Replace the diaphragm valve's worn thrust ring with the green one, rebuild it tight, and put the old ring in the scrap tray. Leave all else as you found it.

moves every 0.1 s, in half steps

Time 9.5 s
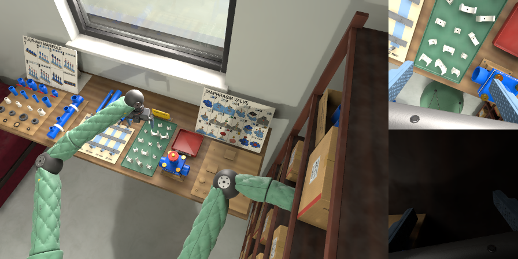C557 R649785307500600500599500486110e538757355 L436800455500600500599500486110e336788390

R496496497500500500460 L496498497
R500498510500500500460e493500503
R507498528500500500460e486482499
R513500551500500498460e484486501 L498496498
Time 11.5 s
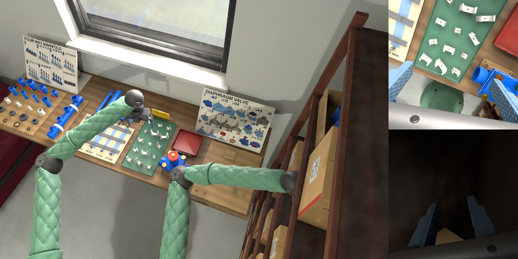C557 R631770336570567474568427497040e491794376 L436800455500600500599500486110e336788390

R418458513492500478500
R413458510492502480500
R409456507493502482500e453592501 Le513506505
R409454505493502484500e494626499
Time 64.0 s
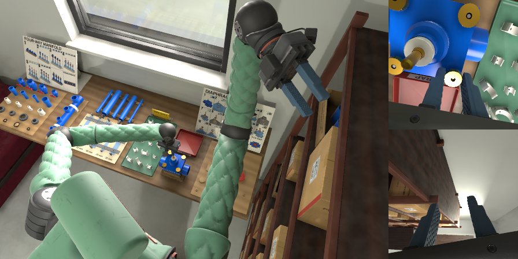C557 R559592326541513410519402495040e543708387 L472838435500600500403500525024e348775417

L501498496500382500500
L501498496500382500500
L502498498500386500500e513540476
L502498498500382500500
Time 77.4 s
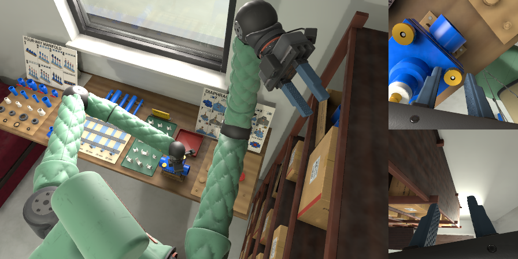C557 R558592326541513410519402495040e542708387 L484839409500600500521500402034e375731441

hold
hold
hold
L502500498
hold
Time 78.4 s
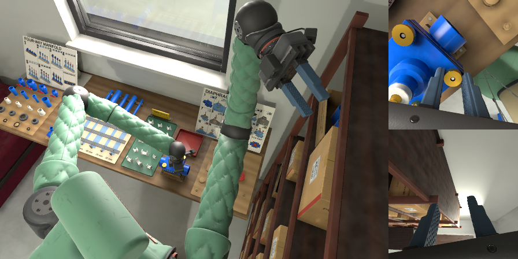C557 R559592326541513410519402495040e542708387 L484839409500600500521500402024e375732441

hold
hold
hold
L501498496502478500500
L501498496502434500500
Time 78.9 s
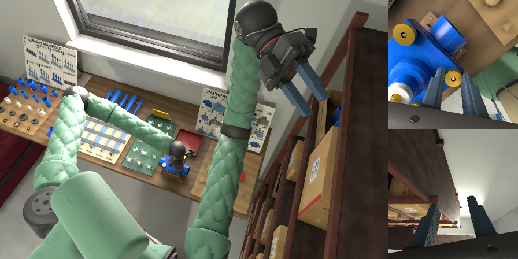C557 R559592326541513410519402495040e542708387 L484839409500600500526500404024e374732441

L501498496500398500500
L501498496500384500500
L499498496500384500500
L501498496502384500500e484542487
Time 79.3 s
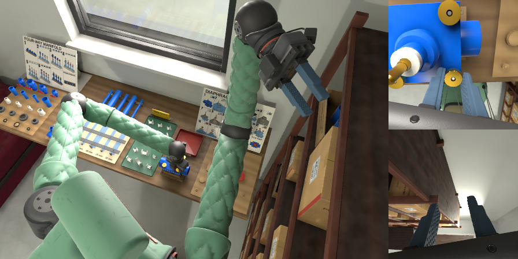C557 R559592326541513410519402495040e542708387 L484839409500600500581500441024e370741438

L501498496502382500500
L500498498500382500500
L500498498500384500500e487540485
L500498498500384500500
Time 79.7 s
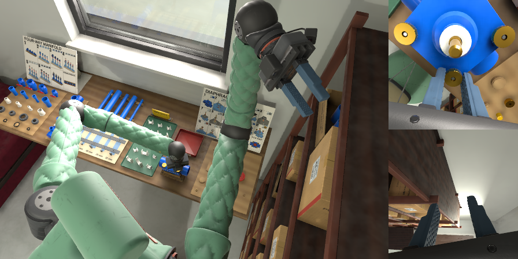C557 R559592326541513410519402495040e542708387 L484839409500600500594500533024e366749435

L500498498500384500500
L501498496502386500500
L501498496502386500500
L501498496500384500500e492542480
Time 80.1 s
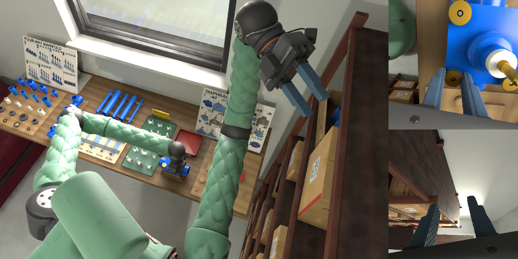C557 R559592326541513410519402495040e542708387 L484839409500600500547500588024e363758431

L500498498500382498500
L500498498500384500500
L500498498500384500500e496542479
L501498496500386500500
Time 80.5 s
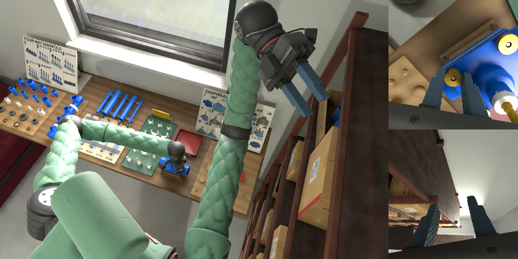C557 R559592326541513410519402495040e542708387 L484839409500600500455500589024e361767426

L501498496500384500500
L501498496500384500500
L501498496500384500500
L503498496500382500500e501546472
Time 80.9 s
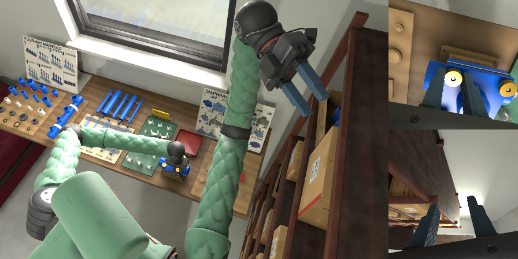C557 R559592326541513410519402495040e542708387 L484839409500600500403500525024e359777420

L503498496500380500500
L503498496500380500500
L501498496500376500500
L501498496500404500500e506540471
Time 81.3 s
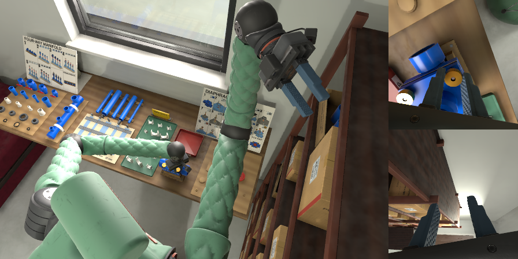C557 R559592326541513410519402495040e542708387 L484839409500600500420500440024e358787413

L501498496500446500500
hold
hold
L501498496500500500515
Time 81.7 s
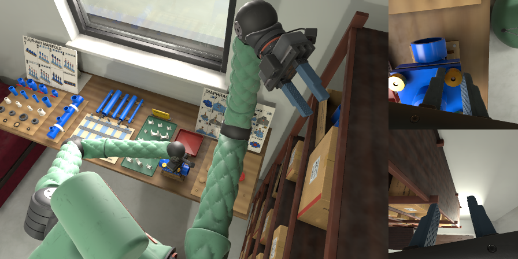C557 R559592326541513410519402495040e542708387 L484839409500600500436500423024e359790411

L501498496500500500507
hold
hold
hold
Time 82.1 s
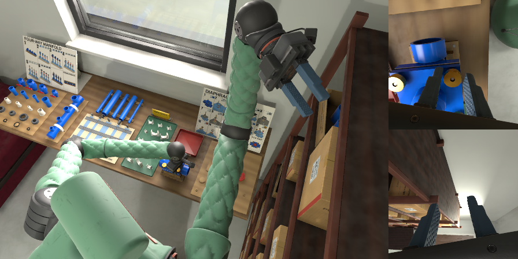C557 R559592326541513410519402495040e542708387 L484839409500600500436500423031e358790411

hold
L500498498500506500500
L500498498500546500500
L502496498500592500500
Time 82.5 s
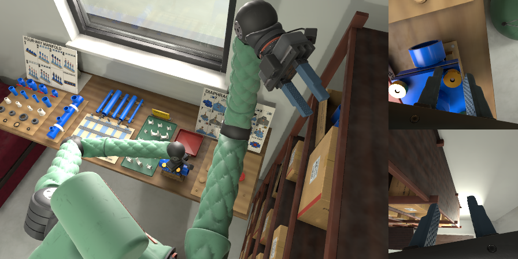C557 R559592326541513410519402495040e542708387 L484839409500600500420500440031e358789412

L502496498500616500500
L500498498500620500500e509446540
L500496498500620500500
L500494498500618500500
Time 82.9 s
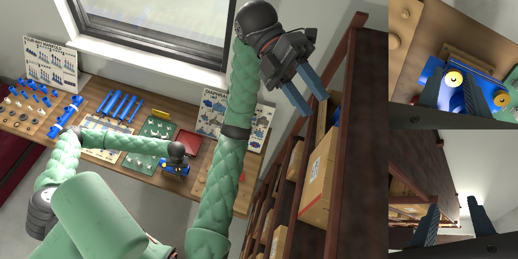C557 R559592326541513410519402495040e542708387 L484839409500600500401500512031e359778420

L501496496500616500500
L501498496500616500500
L500498498500614500500e513454529
L500496498500616500500
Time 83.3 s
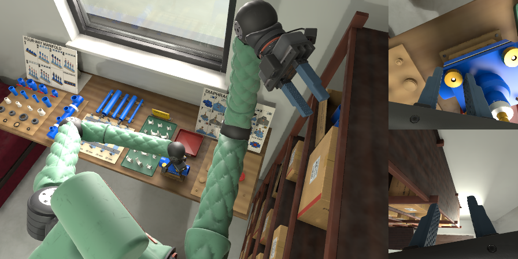C557 R559592326541513410519402495040e542708387 L484839409500600500453500588031e361768426

L500496498500616500500
L501496496500616500500
L501496496500616500500
L501496496500616502500e522458523
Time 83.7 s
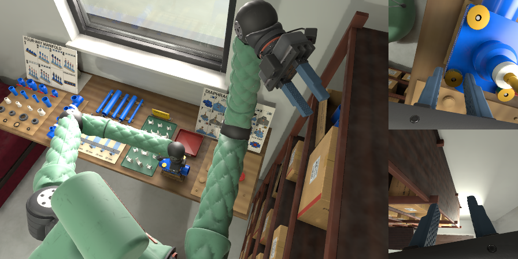C557 R559592326541513410519402495040e542708387 L484839409500600500535500594031e363760430

L502498498500616502500
L502496498500618500500
L500496498498614500500
L500496498500616500500e519460518
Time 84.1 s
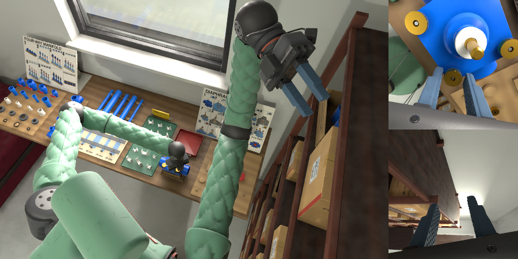C557 R559592326541513410519402495040e542708387 L484839409500600500594500534031e366751435

L500498498500616500500
L501496496500614500500
L501496496500614502500e523460517
L500496498500616502500
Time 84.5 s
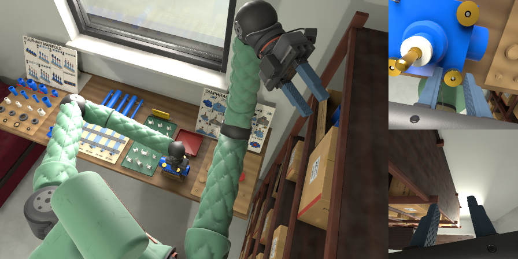C557 R559592326541513410519402495040e542708387 L484839409500600500588500453031e369742438

L500498498500616500500
L499498496500618500500e526460513
L501496496500614500484
L502496498500572500500
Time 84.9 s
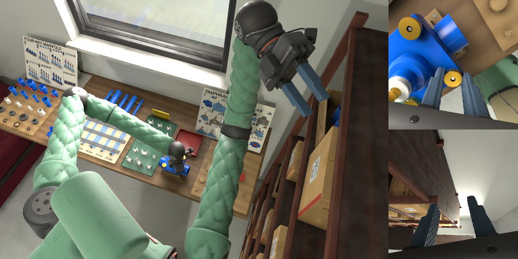C557 R559592326541513410519402495040e542708387 L484839409500600500526500404024e374733441

hold
L500498498500504500500
L500498498500496500500
L500498498500458500500
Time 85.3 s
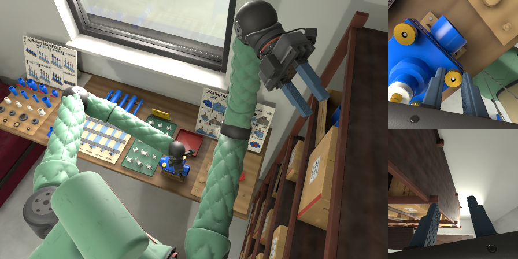C557 R559592326541513410519402495040e542708387 L484839409500600500525500403024e374732441

L500498498500412500500
L501498496500388500500
L501498496500382500500e488542488
L501498496500384500500
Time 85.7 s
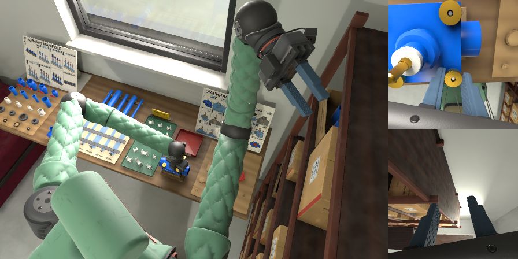C557 R558592326541513410519402495040e542708387 L484839409500600500587500451024e370739439

L501498496500384500500
L501498496500384500500
L501498496500384500500e489540486
L501498496500382500500
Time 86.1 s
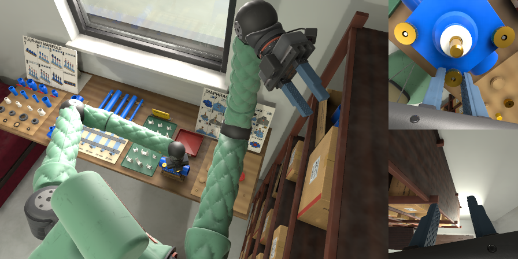C557 R559592326541513410519402495040e542708387 L484839409500600500594500533024e367748436

L501498496500384500500
L501498496500384500500
L500498498500386500500
L500498498500386500500e491540482
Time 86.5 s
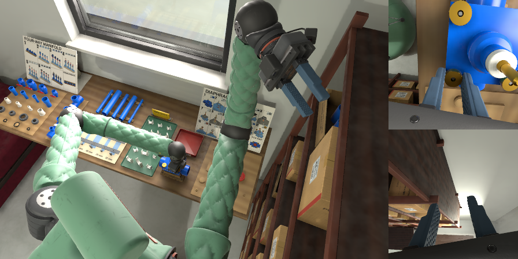C557 R559592326541513410519402495040e542708387 L484839409500600500537500593024e364757432

L501498496500382498500
L500498498500384498500
L500498498500384500500e494542478
L501498496500386500500
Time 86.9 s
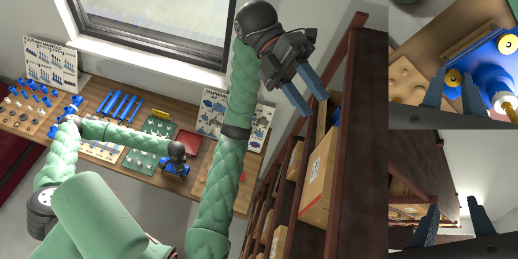C557 R559592326541513410519402495040e542708387 L484839409500600500454500589024e361766427

L501498496500384500500
L501498496500384500500
L501498496500384500500e499544475
L501498496500386500500
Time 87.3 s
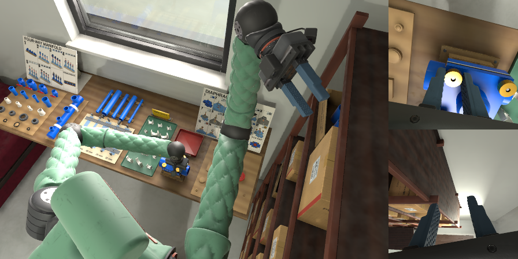C557 R559592326541513410519402495040e542708387 L484839409500600500403500524024e359775422

L500498498500380500500
L500498498500380500500
L500498498500380500500e503548466
L501498496500382500500
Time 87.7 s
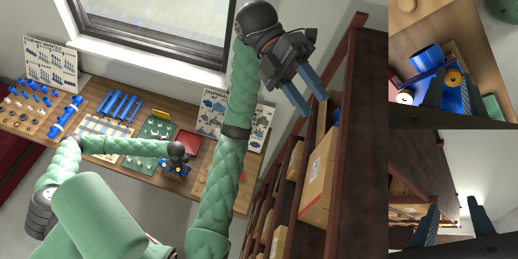C557 R559592326541513410519402495040e542708387 L484839409500600500414500450024e358785414

L503498496500422500500
L503498496500468500500
hold
hold
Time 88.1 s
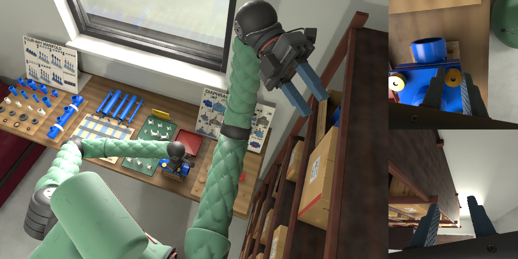C557 R558592326541513410519402495040e542708387 L484839409500600500436500423024e359790411

L501498496500502500514
L501498496500502500507
hold
hold
